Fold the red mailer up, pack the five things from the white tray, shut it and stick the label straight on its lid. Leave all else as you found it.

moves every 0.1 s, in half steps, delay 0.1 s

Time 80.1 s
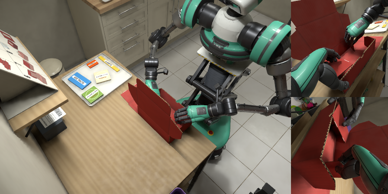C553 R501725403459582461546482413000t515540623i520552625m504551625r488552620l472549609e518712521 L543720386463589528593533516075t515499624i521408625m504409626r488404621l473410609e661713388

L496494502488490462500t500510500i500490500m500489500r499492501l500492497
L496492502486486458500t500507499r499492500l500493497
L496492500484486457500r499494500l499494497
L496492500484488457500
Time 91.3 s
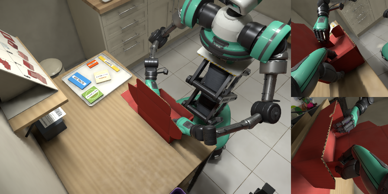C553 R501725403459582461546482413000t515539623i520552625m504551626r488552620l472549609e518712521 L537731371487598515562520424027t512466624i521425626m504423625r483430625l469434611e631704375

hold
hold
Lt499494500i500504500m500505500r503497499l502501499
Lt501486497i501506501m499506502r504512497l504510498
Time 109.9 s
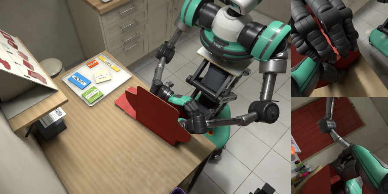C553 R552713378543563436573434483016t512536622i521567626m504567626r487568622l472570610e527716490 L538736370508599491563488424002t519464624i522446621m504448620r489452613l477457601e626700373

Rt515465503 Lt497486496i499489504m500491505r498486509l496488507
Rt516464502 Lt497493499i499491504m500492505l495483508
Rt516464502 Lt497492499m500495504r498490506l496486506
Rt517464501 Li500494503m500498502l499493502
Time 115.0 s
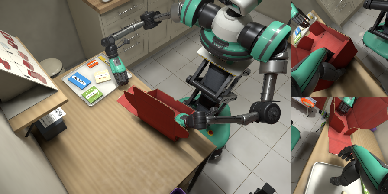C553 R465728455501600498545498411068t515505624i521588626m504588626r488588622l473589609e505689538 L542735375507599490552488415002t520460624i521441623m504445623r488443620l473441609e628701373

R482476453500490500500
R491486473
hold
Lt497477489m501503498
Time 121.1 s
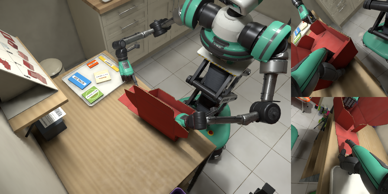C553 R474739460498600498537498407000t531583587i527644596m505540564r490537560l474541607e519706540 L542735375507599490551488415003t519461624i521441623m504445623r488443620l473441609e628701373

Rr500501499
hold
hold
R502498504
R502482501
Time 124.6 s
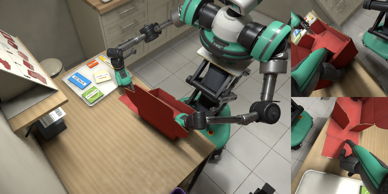C553 R469732445484594528549533419000t531583587i527644596m505540564r490538558l485531593e504698517 L542735375507599490551488415003t519461624i521441623m504444623r488443620l473441609e628701373

R500506500l502500497
Rl501500497
Rl501500497
Rl501500497
Rl501499497
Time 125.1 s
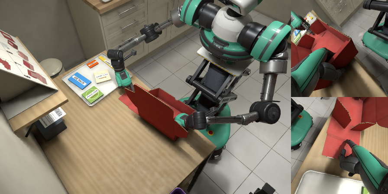C553 R468733445484595528549532419000t531583587i527644596m505540564r490538558l487530587e505698518 L542735375507599490551488415003t519461624i521441623m504444623r488443620l473441609e628701373

R500502500l501499496
R502504501
R511504509500504500500l501500497
R519500519500508500500l501500497
R523498524502510501500l501500496
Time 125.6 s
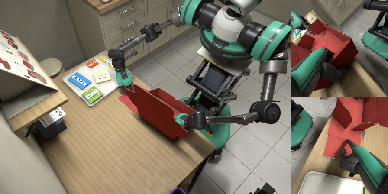C553 R470734446484595528547532418000t531583587i527644596m505540564r490538558l487529584e505699519 L542735375507599490551488415003t519461624i521441623m504444623r488443620l473441609e628701373

R526498523502510501500i500499501
R526500523500508500500l501499496
R526500523500508500500l502499496
R526500523501510498500l502499496
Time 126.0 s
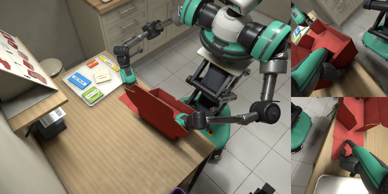C553 R476734452486595529541533415000t531583587i526643597m505540564r490538557l486529581e508700527 L542735375507599490551488415003t519461624i521441623m504444623r488443620l473441609e628701373

R525500520501510498500i501501500l501500496
R516500512
R505500503l502500496
Rl502500496
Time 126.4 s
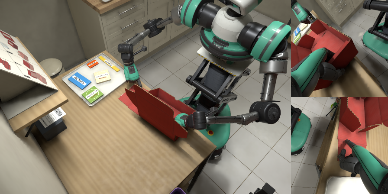C553 R480734455488595530536533413000t531583587i527644596m505540564r490538557l485529579e510700533 L542735375507599490551488415003t519461624i521441623m504444623r488443620l473441609e628701373

Ri500501499l502500496
Rl502500496 Lt497478490m500502499
R500504500l502500496
R500506500i500501499l502500496
R500506500i500502498l502500496
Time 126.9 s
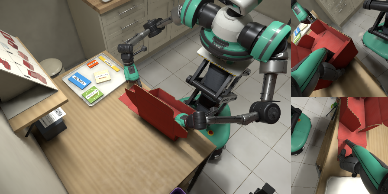C553 R480734455488595530537533413000t531583587i527645595m505540564r490538557l484528576e510700533 L542735375507599490551488415003t519461624i521441623m504444623r488443620l473441609e628701373

R500506500i499503495l502500496
Ri499503495l501500496
Ri499503495
Ri499503495l501501497
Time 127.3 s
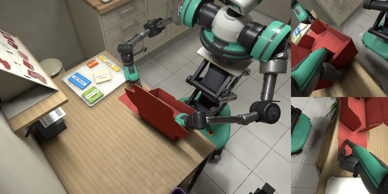C553 R480735455488595530537532413000t531583587i527646593m505540564r490538558l483528572e510700533 L542735375507599490551488415003t519461624i521441623m504444623r488443620l473441609e628701373

Ri500503495l500501497
Ri501503495l500501497
R500504500i501503495l500501497
R502506501i502503495l501501497
R510504506502504501500i502503495l501501497
R519502514502508501500i503503495l501501497
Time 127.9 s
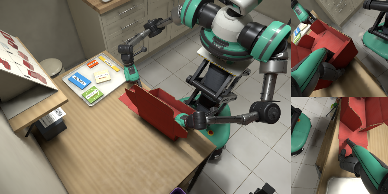C553 R481735456488595530536532412000t531583587i527649590m505540564r490538558l482529567e510700533 L542735375507599490551488415003t519461624i521441623m504444623r488443620l473441609e628701373

R526502519502508501500i503503495l500501497
R526500519502508501500i502501498l500501497
R524500518502508501500i500498502l500501497
R524500518502508501500i498495507l500502497
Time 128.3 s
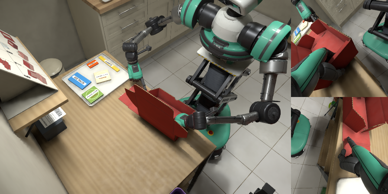C553 R487736460490595531530533410000t531583587i529651587m505540564r490538558l481531563e513700540 L542735375507599490551488415003t519461624i521441623m504444623r488443620l473441609e628701373

R527500517500508500500i497492511
R525500516501508498500i496492510l500502498
R514502511503504499500i498492510l500502497
R504504505i500492509
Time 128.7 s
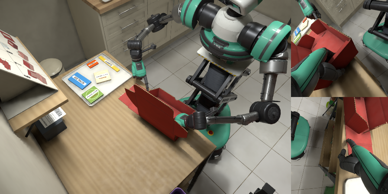C553 R492735463492595531525532408000t531583587i524646593m505540564r490538558l481533560e515699545 L542735375507599490551488415003t519461624i521441623m504444623r488443620l473441609e628701373

Ri504494508l500502497
Ri507494507
R499498502i509494507l500502498
R493460493503488499500i508491509l500502498
R487418480503478499500i504491509l500502498
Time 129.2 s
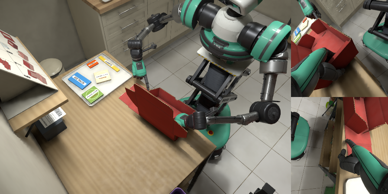C553 R492734463492595530526531409000t531583587i531642598m505540564r490538558l480535557e514698544 L542735375507599490551488415003t519461624i521441623m504444623r488443620l473441609e628701373

R486400465500472500500i497500501l500502498e451474443
R494406454498468499500i494505495e445458442
R512434432497466498500i494505494e451464431
R533468414497468498500i497504495e465480421
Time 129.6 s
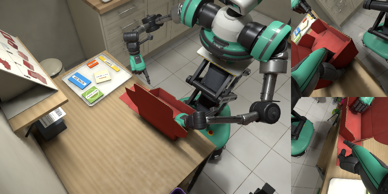C553 R489714454485595527545531417000t531583587i529641601m505540564r490538558l479537555e503691531 L542735375507599490551488415003t519461624i521441623m504444623r488443620l473441609e628701373

R547496409498476499500i499504495e480500419
R553518420498486499500
R540548455i500504495
R521564489
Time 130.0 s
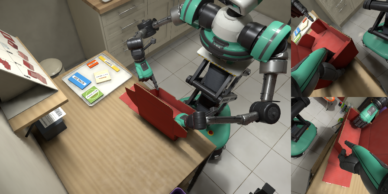C553 R498714438482595524558530424000t531583587i527642599m505540564r490538558l479538554e501692518 L542735375507599490551488415003t519461624i521441623m504444623r488443620l473441609e628701373

R516546512i500504495
R518516521500502500500
R523502519500506500500
R529500518500510500500
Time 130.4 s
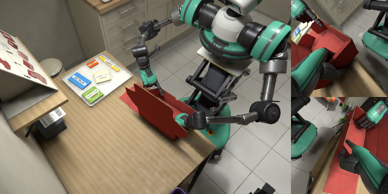C553 R503723438482595524558530424000t531583587i527646594m505540564r490538558l479538554e503695521 L542735375507599490551488415003t519461624i521441623m504444623r488443620l473441609e628701373

R529500518500512500500
R525500516500512500500i501502497
R525500513500510500500i502503495 Lt499478490m500503498
R521498511500508500500i503503495
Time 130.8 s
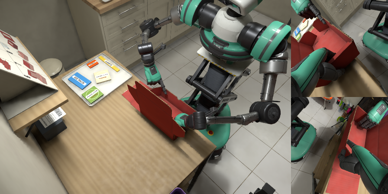C553 R509723442484596525551530419000t531583587i526647593m505540564r490538558l479538554e504696527 L542735375507599490551488415003t518460624i521441623m504443623r488443620l473441609e628701373

R513500506i503503495
hold
Ri501503495
Ri499503495
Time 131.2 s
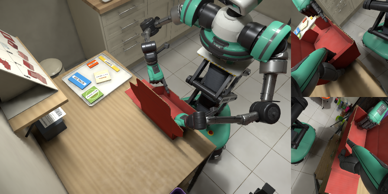C553 R512723444485596526548530418000t531583587i529649590m505540564r490538558l479538554e505696529 L542735375507599490551488415003t518460624i521441623m503443623r488443620l473441609e628701373

R497492498i498502497 Lt500484493i499511496m500503499
R479462489i498499502 Lt500494498i500504499m500501500
R458434483498500499500i499497504 Lt500501500i500499500m500499500r500499500l500499500
R435442502495502497500i500496505 Lt500501500i500498500r500498500l500498500
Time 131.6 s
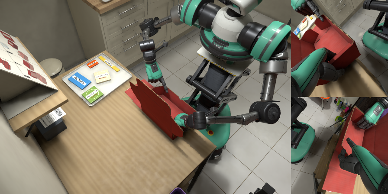C553 R507715442485596525549529418000t531583587i527648591m505540564r490538558l479538554e503694525 L542735375507599490551488415005t518462624i522441623m503442623r488443620l473441609e628701373

R414468528492504495500i500496505 L501496498502500501500t500501500i500497500m500498500r500497500l500497500
R402494547486508491500i500497504 L501456498506500506500t500502500i500497501m500497500r500497500l500497500
R401510549482508491500 L501412498511500512500t499507500i500493501m500494501r500494501l500493500
R402528540479508492500 L501398498516498515500t498511500i500491502m500493502r500494501l500492500
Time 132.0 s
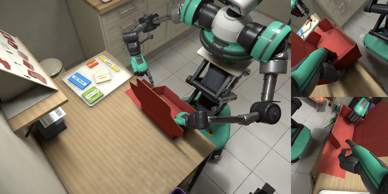C553 R490712448491598518546520414000t531583587i527644596m505540564r490538558l479538554e502690531 L542729375504600493551492415010t518464624i522438623m503440623r488440620l473437609e628700373

R406544526480508490500 L502410501520496517500t498508500r500494501
R418554514484508492500 L499444502527490521500i500497501
R436554504487508494500 L495476504535486527500t499501500i500501500m501499500
R464534501492504497500 L495492504537484531500i499502500
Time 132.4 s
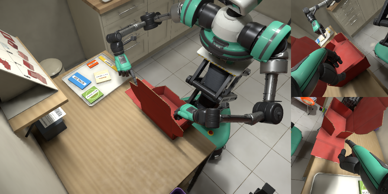C553 R471722453499600504542504409000t531583587i527644597m505540564r490538558l479538554e505690537 L541713376489599511555515418026t516473624i522430625m503434625r488433621l473430609e630699371

R489510498 L497494505536484532500i499503500
L499496506535484531500
L497498508536484530500
L496504507537484531500
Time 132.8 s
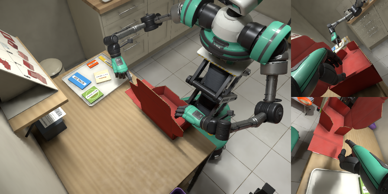C553 R468724452500600502541502409000t531583587i527644597m505540564r490538558l479538554e505692536 L539710378461585537556553437025t515474625i521433625m504433625r488433621l473430609e638710380

L497512505536484530500
L498518503530486524500
L498522503522490518500
L499524502511494509500
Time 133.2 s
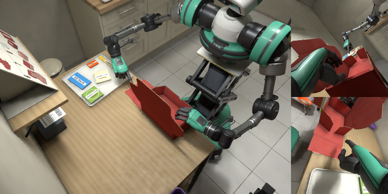C553 R468724452500600502541502409000t531583587i527644597m505540564r490538558l479538554e505692536 L538713380443566549550575457024t515473624i521433625m504433625r488433621l473430609e641718390

L499526502503498502500
L499526502t500505501
L499522502t499510501
Lt500514502
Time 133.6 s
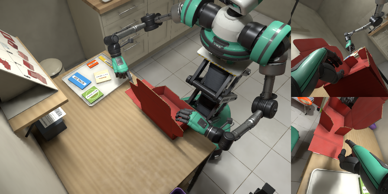C553 R468724452499600502541502409000t531583587i527644597m505540564r490538558l479538554e506692536 L539715379441564549549577459014t515462622i521433625m504433625r488433621l473430609e642719391

Lt500518503
Lt500521504
R498500499 Lt500523504
L496518502t500525504
Lt500527504
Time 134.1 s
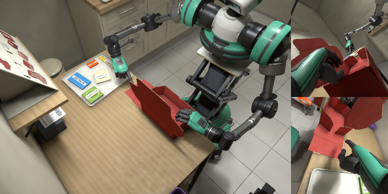C553 R468724453500600502541502409000t531583587i527644597m505540564r490538558l479538554e505692536 L538715380441564549549576458015t515463622i521433625m504433625r488433621l473430609e641718391

Lt500529503
Lt500530503
R498500496 Lt500531502
Lt500531502
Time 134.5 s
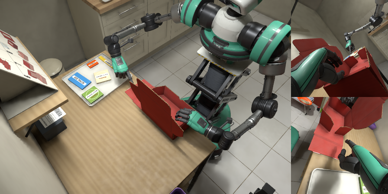C553 R468724453500600502541502409000t531583587i527644597m505540564r490538558l479538554e505692536 L538714380441564549549576458018t515466623i521433625m504433625r488433621l473430609e641718391

Lt501532501
R498500496 Lt501533501
Lt501533501
Lt501533501
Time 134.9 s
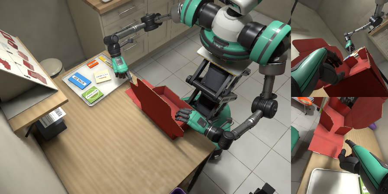C553 R468724453500600502541502409000t531583587i527644597m505540564r490538558l479538554e505692536 L538714380441565549549576458021t515469623i521433625m504433625r488433621l473430609e641718391

Lt501533501
L500520500t502538499i500495500m500495500r500495500l500495500
L500506500t502544497i500490500m500489500r500489500l500490500
L497498501499502497500t503548495i500485500m500485500r500488501l500487500
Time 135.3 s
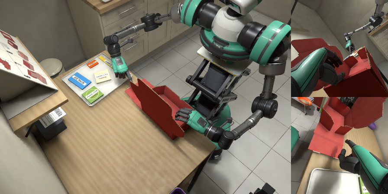C553 R468724453500600502541502409000t531583587i527644597m505540564r490538558l479538554e505692536 L538713380441565549549576458024t515472624i521432625m504432625r488432621l473429609e641718391

L490498505495502492500t504546492i500484500m500484500r500486501l500487500
L478502512490502486500t502536490i500483500m500483500r500484500l500487499
Ri499498501 L469504519482504479500t506525491i500487500m500487500r500485499l501490498
Ri499498502 L467506519478506475500t504510496m500492500
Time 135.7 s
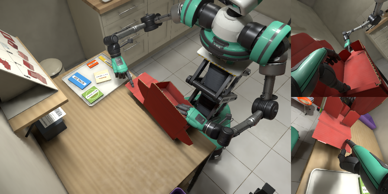C553 R468724452500600502541502409000t531583587i527644596m505540564r490538558l479538554e505692536 L536711381446571545553570453089t517516621i521412625m504412625r488414622l472411609e640716388

L468510518477506473500t500487505l500495498
Ri500501500 L473518513475504472500t496480508
L479526511474504474500t496483506
L486530508474506474500t497488503
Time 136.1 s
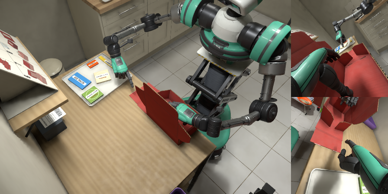C553 R468724452500600502541502409000t531583587i526643597m505540564r490538558l479538554e505692536 L530714385464587533563549440095t518515621i521405625m504404625r488404621l473404606e633711381

Ri500500499 L490534505475506472500t499493501
Ri501501499 L491536504473504471500
Ri500500499 L492536505472504473500
L493540503477506476500
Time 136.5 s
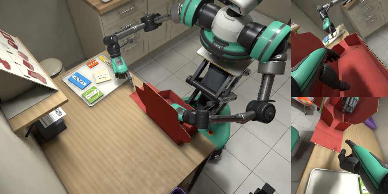C553 R468724452500600502541502409000t531583587i527644596m505540564r490538558l479538554e505692536 L528723385487598513568518429083t515503624i521405625m504404625r488404621l472403606e625704377

L493552503483504482500
L494556501489502488500
L497546501
L500530500
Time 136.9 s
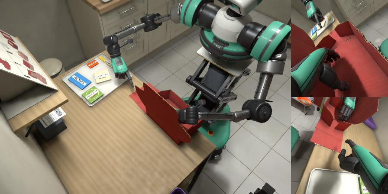C553 R467724452500600502541502409000t531583587i526643596m505540564r490538558l479538554e505692536 L527733385499600502567502426083t515503624i521405625m504404625r488404621l472403606e621704378

L503522499
L503524499
Lm499498501
R498502496 Lt500498500
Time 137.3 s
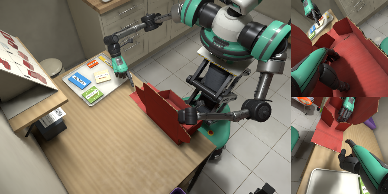C553 R468724453499600502541502409000t531583587i526643596m505540564r490538558l479538554e505692536 L526735386499600501567502426084t515504624i521405625m504406624r488404621l472403606e621704378

Lt500497501m499497502
hold
Re502506497 Lm499496502
Re510524485 L504524498501500498500t500497501
R499502497e517540473
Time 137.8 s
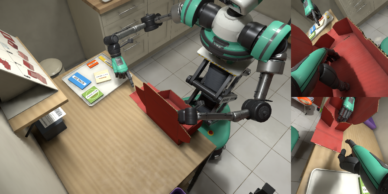C553 R468724452499600502541502409000t531583587i526643596m505540564r490538558l479538554e506694534 L526735386498600501567502426083t515503624i521404625m504406625r488404621l472403606e621704378

Re519544467 Lt500497500m499495501
Re519542462
R499502497e515530469 L501524498t500497500
Re507512485
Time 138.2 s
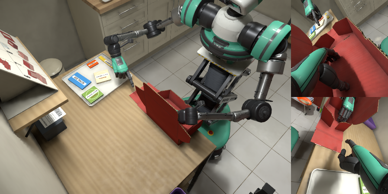C553 R468724452499600501541501409000t531583587i526643596m505540564r490538558l479538554e509702529 L527735386498600501567502426083t515503624i521404625m504405625r488404621l472403606e621704378

hold
R497502498 Lm499495501
hold
hold
R504508490501502498500 L501514498t500496501
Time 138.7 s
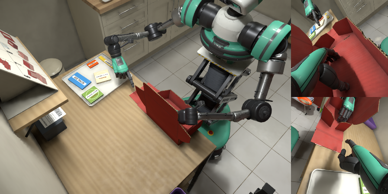C553 R468724452499600502541502409000t531583587i526643596m505540564r490538558l479538554e510703527 L526735386498600501567502426083t515503624i521404625m504405625r488404621l472403606e621704378

R515516476501506498500 L501496498m499494502
R525522468500506500500 L512490489
R528524466500506500500 L527490472500502500500t500501500m500498500
R530520467500508500500 L536498466t500503499m501504499
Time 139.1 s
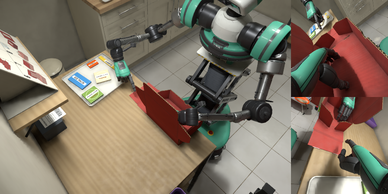C553 R472728447500600502538502407000t531583587i526643596m505540564r490538558l479538554e512705526 L528734383499600501567501426082t515499625i521404625m503399627r488404621l472403606e622704377

R532518468500508500500 L530506471
R534518469500508500500 L516516482m500503499
R533516471499508502500 L506522494
R535512470500506500500 L503522499
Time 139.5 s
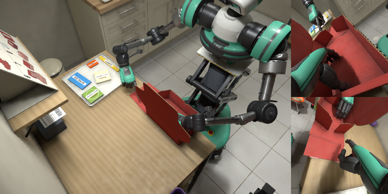C553 R480732439500600502531502405000t531583587i526643596m505540564r490538558l479538554e516709524 L533735378498600501566502425084t515503624i521404625m504403625r488404621l472403606e627704376

R538510470500506500500 Lm500501500
R547506470502512501500 Lt500499501
R561502474503518502500 Lm500501501
R570498475506522501500
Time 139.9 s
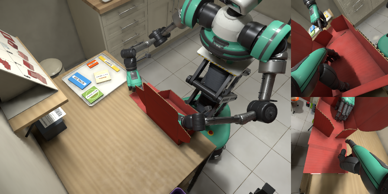C553 R488733434500600503524503403000t531583587i526643596m505540564r490538558l479538554e518712523 L533735379498600500566501425084t515503624i521404625m504403624r488404621l472403606e627704376

R575494474506526501500
R569494465506528501500e524524480
R557496458507528500500i501499502
R544498449506526499500i502497504
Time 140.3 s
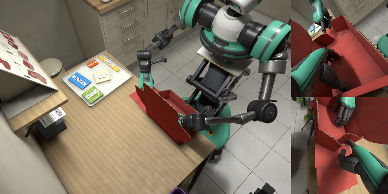C553 R504732428500600507504507400000t531583587i526643597m505540564r490538558l479538554e523716522 L533735379498600500566501425084t515503625i521404625m504404625r488404621l472403606e627704376

R530500445506524499500i503497504 Lm501502502
R520502446507522500500t499500498i503500501
R509502451506520501500t499498500i502504496
R500500481502506501500t499497501i500507492 Lt500498500
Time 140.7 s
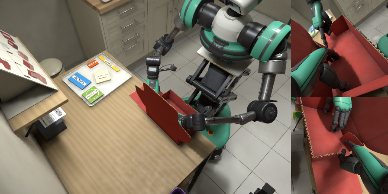C553 R510732418502599512486512402000t530583586i529640601m505540564r490538558l479538554e525718511 L533735379498600501566502425083t515503625i521404625m504404625r488404621l472403606e627704376

R494500525496488500500t500500499i496504495
R487496555496482500500t501501496i494504495 Lm500502501
R481488564497488501500t501502495i493503495
R464486565t501502495i496503494 Lm499502501
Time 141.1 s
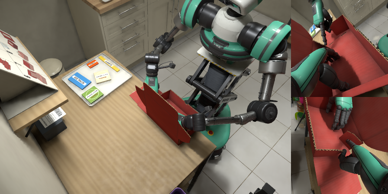C553 R509731424501600510492510401000t530582584i525646594m505540564r490538558l479538554e525718515 L533735378498600501566502425083t515503624i521404625m504404626r488404621l472403606e627704376

R440488566t500501499i501502496
R437494562501490498500t500500503i504502498
R450500556499476497500i505501499e493484541 L502522497
R464504550497466498500t500500503i503500500e497486536
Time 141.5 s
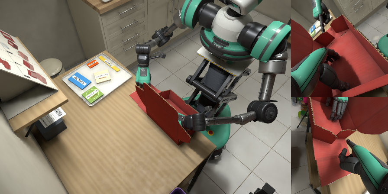C553 R497729440500600509502509400000t530583584i526648592m505540564r490538558l479538554e523714529 L533735378498600501566502425083t515503624i521404625m504404626r488404621l472403606e627704376

R473506547497464498500t500500502i501498503e496486533
R481508542497462498500 Lm500503500
R489510536497462498500t500500501 Lt501498500
R499512528497462498500
